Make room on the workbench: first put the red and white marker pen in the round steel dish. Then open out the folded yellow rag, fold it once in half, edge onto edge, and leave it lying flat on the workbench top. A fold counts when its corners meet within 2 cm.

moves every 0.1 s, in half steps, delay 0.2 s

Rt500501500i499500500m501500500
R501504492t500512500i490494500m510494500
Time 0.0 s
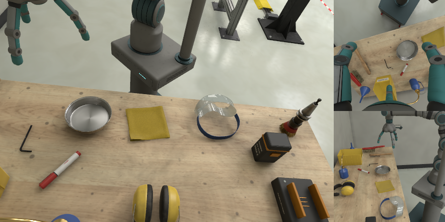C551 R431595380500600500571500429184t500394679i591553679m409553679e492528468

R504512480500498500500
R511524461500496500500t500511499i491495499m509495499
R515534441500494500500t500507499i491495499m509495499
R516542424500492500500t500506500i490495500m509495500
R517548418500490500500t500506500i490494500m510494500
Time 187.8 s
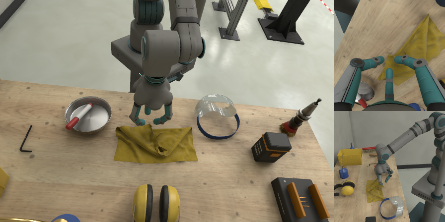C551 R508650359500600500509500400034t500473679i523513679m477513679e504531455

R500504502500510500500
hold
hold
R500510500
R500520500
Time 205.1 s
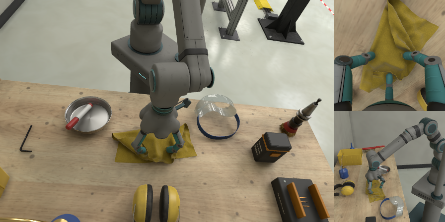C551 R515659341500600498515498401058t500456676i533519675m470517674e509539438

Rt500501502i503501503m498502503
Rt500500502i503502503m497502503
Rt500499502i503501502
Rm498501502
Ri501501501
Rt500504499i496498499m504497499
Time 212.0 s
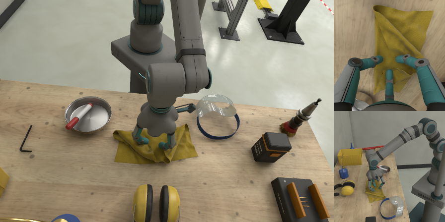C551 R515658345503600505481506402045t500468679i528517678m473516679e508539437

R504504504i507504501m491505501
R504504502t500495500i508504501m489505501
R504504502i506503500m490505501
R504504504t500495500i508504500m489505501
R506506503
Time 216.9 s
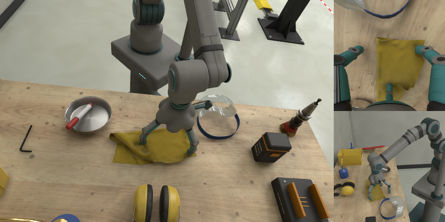C551 R528658350503600505481506402162t500411679i577545679m418548678e512538440

R506504502i503501500
R506504502t500495500i504502500m497501501
R504504504i502501500
R504504504t500495500i504502500m497502501
R506504503m499501501
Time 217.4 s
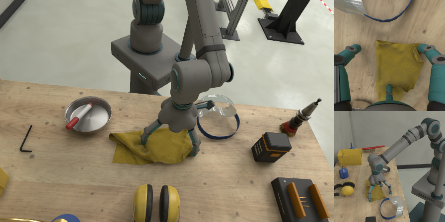C551 R530658350502600505481505402177t500404679i584548679m412551678e512538440

R506504503t500495500i504502500m497501500
R504504504
R504504504t500495500i504503500m498501501
R506502503
Ri502501500
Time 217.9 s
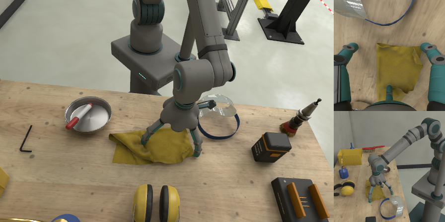C551 R531658351502600505481505402184t500397679i589551679m407554678e513538441

R502504502m502499501
Rm503498501
Rm504498501
Rm505497502
hold
Rm506497502
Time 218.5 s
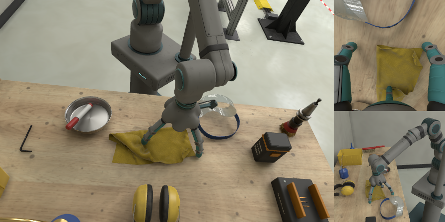C551 R532658351502600505481505402184t500395679i591552679m408553678e513538441

Rm506496503
Rm507496503
hold
Rm507496503
hold
R500500500500500500500t500506500i494497500m509495501
Rt500512500i489494500m512493501
R500500502502500496500i490494500
R500498502t500509500i490495500m509495500
R500496500t500506500i490494500m510494500
R500492500t500505500i490494500m510494500
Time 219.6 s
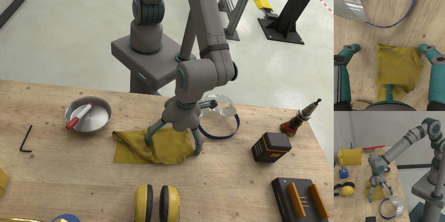C551 R532658351502600505481506402166t500408679i579546679m418547679e513538441

R500488500t500505500i490494500m510494500
R500486500t500506500i490494500m510494500
R500484500t500507500i490494500m510494500
R500482500t500508500i490494500m510494500
R500482500t500509500i490494500m510494500
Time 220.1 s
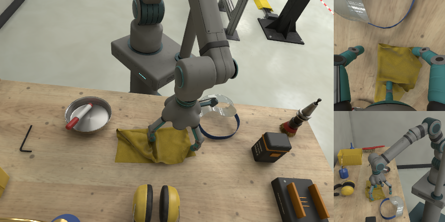C551 R532656351503600505481506402139t500416679i566538679m433539679e512537442

R500480498t500509500i490494500m510494500
R500478498t500509500i490494500m510494500
R502476496t500509500i496498500m511494500
R503476494t500509500i495498500m505498500
R507480489498500502500t500511500i496498500m505498500
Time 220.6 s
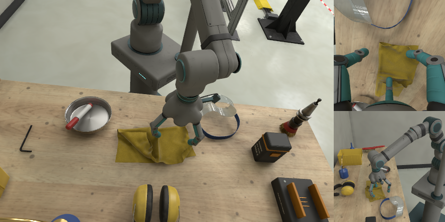C551 R532649351503600505481506402105t500431679i550529679m449529679e512536444

R507484489498498504500t500512500
R507488489498498506500t500502499i496498499m504497499
R509490487497500506500t500509498i486492497m514491497
R509494487497500506500t500504499i496497499m504498499
R507496489497498506500t500512499i490494498m510495498
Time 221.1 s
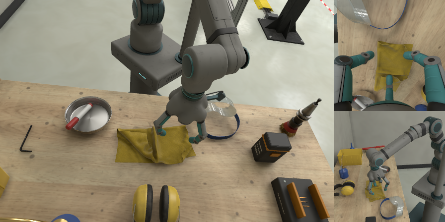C551 R534645348500600504482504402090t500442679i546527679m454526679e513537443

R507498491497498506500t500500501i508504502m493505502
R507498489
R507498491498500502500
R505498492496500504500m496502500
R503498494i501501500
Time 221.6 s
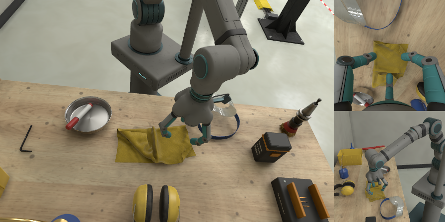C551 R536645345495600501483500402085t500447679i546526679m455526679e515538442

R503500494498500502500
hold
R502498498
hold
hold
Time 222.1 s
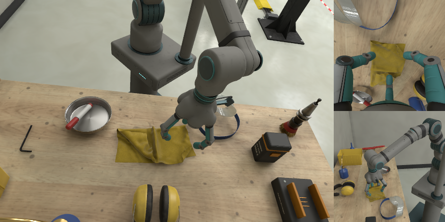C551 R536644343493600500483498402088t500447679i547527679m454527679e516538441

hold
R500510502500498502500
R500524502
R500538504498500502500
R500546506
R500540504
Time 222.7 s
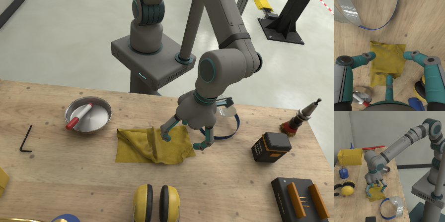C551 R536649344491600499483498401088t500447679i547527679m454527679e517539440

R500528502
R500516500
hold
hold
hold
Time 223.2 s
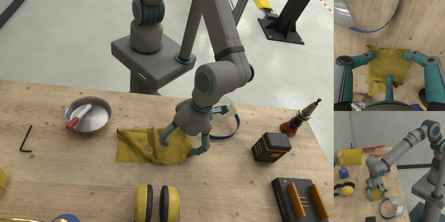C551 R537656344491600499483497401088t500447679i547527679m454527679e518540439

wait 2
R500502500
R500506500
R500508502
R500508502
R500506500
R500506500
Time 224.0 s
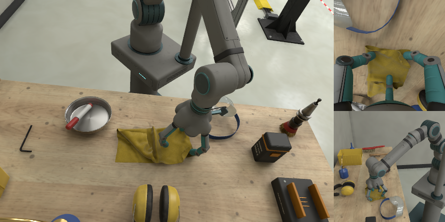C551 R537657344491600499483497401088t500447679i547527679m454527679e518541438

R500508500498500500500
R500510502
R500500500i501501500
hold
R500500500
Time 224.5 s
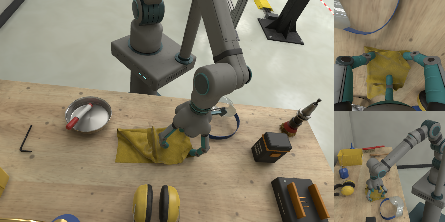C551 R537658344492600498483496401087t500447679i546527679m454527679e518540439

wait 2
Ri501500501
R498500500t500497500i504502501m498501500
R496502502502500500500
R496504504t500495500i506503500m496502500
R496504504i506503500
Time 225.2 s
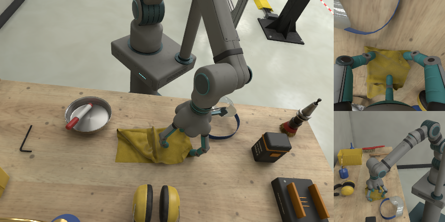C551 R537658344491600498483496401089t500445679i547527679m453527679e518540439

R494504504t500496500i508504500m496502500
R494504504t500497500i509504500m496502500
R496504504t500496500i509505500m496502500
R496506504t500496500i509505501m496502500
R495506506t500495500i509505501m496502500
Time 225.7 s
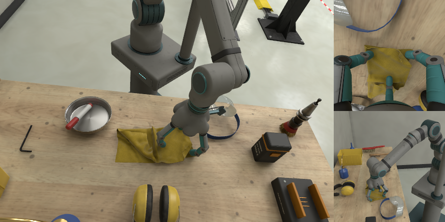C551 R535658345492600498483497401101t500440679i553530678m448530679e517540439

R495506506t500495500i509505501m496502500
R495506506i508505501
hold
R498506502
hold
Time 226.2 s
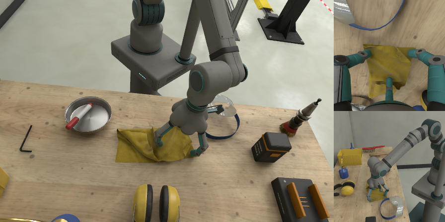C551 R534658346492600498483496401114t500434679i559534679m443533679e516539440

Ri504502501
Ri503501501
Ri502501501
R500498500500500500500
R500492500502500502500i501500500
R500482502t500501500i502501500m501500500
R500462502t500504500i495497499m506497500
R500444498t500508499i489494499m511494499
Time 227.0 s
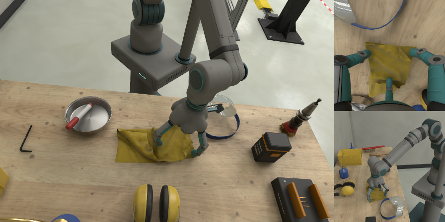C551 R534656346492600498484497401116t500434679i562535679m443533679e516539441

R500448498t500499500i496498499m499501500
R500462500
R500480500
hold
hold
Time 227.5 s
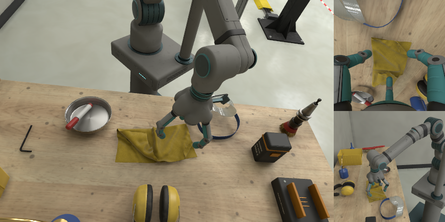C551 R534645346492600498483497401111t500434679i557533678m444533679e514537444

Rm499500500
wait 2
R500500500500498500500t500511500i491495500m509495500
R500502498500494500500t500512500i489494500m510494500
R500502494500488500500t500512500m510494500
R497504492500484500500t500512500i490494500m510494500
R497504490500480500500t500512500i490494500m510494500
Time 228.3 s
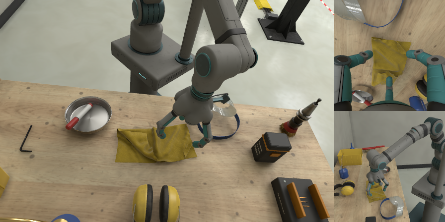C551 R534645346492600498487497401094t500444679i549529678m450529679e515537444

R497506490500476500500t500512500i490494500m510494500
R499506488500474500500t500512500i490494500m510494500
R497508488500474498500t500512500i490494500m510494500
R497508488498474498500t500512500i490494500m510494500
R497506488498474500500t500505500i490494500m510494500
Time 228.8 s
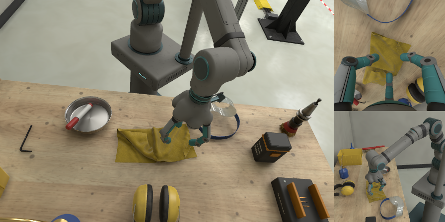C551 R534647342493600496511497401057t500463679i534520678m466520679e515538442

R499506488500474500500t500505500i495497500m504498500
R497506488500474500500t500504500i496498500m505498500
R497506488498474500500t500503499i498499499m503499499
R497506488498474498500t500509496i489494495m512493495
R497506488500476498500t500503499i496498499m504498499
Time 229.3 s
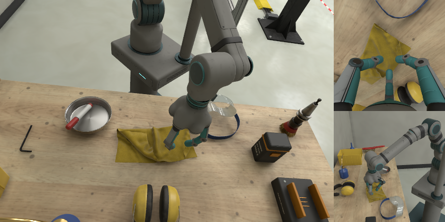C551 R533649339494600494535496406037t500473679i525514678m475515679e515539440

R497506488500476500500t500508497i491495496m509494496
R499506490500478500500t500495502i505503503m496502502
R499506492500482500500t500496502i504502503m496502502
R498502494498488500500
R498500496498492500500m497502502
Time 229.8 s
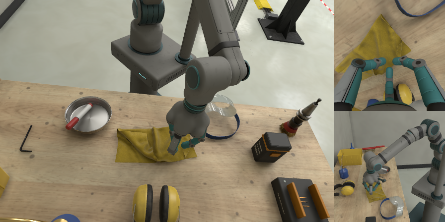C551 R533651336496600493553496415025t500477677i520511676m482511676e515540438

R500500498
R500500500500498500500
hold
hold
R502510500500500498500
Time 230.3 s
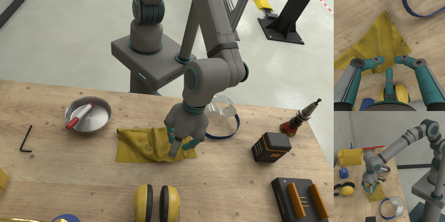C551 R532651335497600492558495418034t500473679i523513679m477513679e515540438

R502520500
R500524502
R500520500
R500512500
hold
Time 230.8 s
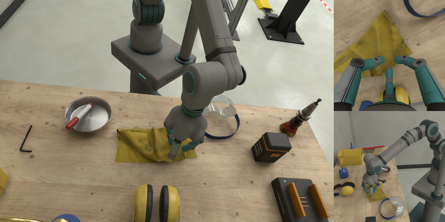C551 R533656335497600492558495419034t500473679i523513679m477513679e515541437

hold
R500500500
R500504500
R500506500
R500508500
R500508500500502500500
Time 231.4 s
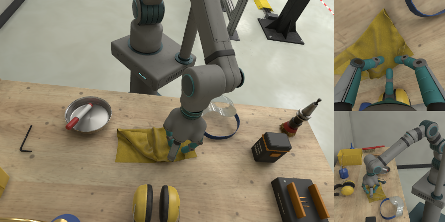C551 R532657335497600492558495419034t500473679i523513679m477513679e515541436

R500508500
R500508500
R500510500
R498512500
R500500502i500501500
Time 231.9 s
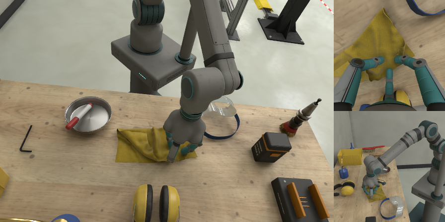C551 R533658335497600492557495418033t500474678i523513679m477513679e515542436

R500498502t500499501
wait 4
R500502500t500496500i503501500m497501500
R502502498498498500500t500495500
R502504496t500492500i505503500m495503500
R502504496t500493500m497502500
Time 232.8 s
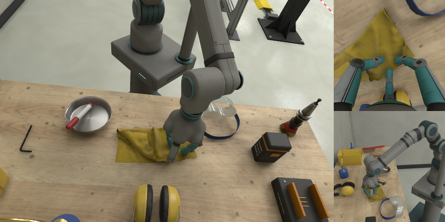C551 R533658335497600492557495418035t500473679i524514679m476514679e515542436

R504504496t500491501i507504501m496503500
R504504496t500492501i506504501m497502500
R504504496t500490501i509506501m495503500
R504506496t500491501
R504504496t500489501i510507501m495503500
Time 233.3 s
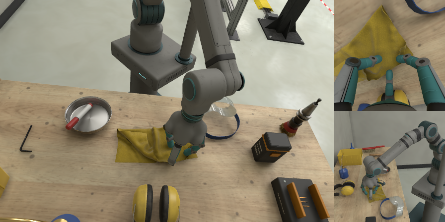C551 R534658334497600491558494419049t500465678i529517678m471517679e516542435

R502504496t500490502i509506501
R502504496t500489502i510507501m496503500
R504504496i509506501m497502500
R504506496t500489501i509506500m495503500
R502506498
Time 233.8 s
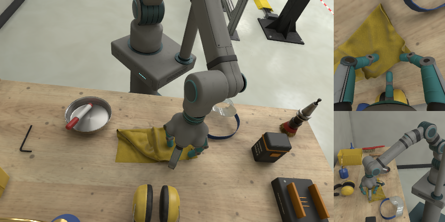C551 R535658332497600491558494419069t500454679i540523679m464521679e517543434

R502504498t500489501i508505501m495502500
R502504496i506504501
R504506496t500491501i507504501m496502500
R504506498
R502504498t500492500i507504500m495503500
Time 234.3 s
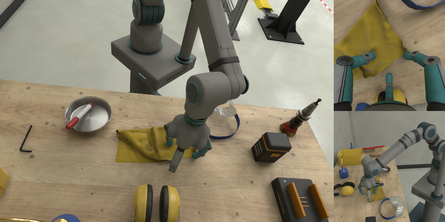C551 R536658331497600491558495419083t500446679i546527678m459523679e517544432

R502504496i500499500
R504504496t500492500i498499500m495503500
R504504496i497498500
R502504496t500494501i499500500m496503500
R502504496i501501500
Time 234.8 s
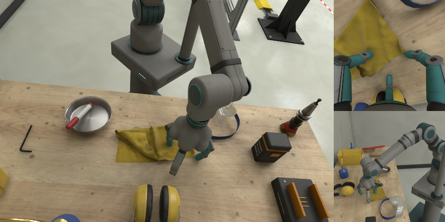C551 R537658329497600492558495419097t500438678i550529679m452527679e518545431

R502504496t500498501i501501500
hold
Rt500502500
Rt500503500
Rt500504500
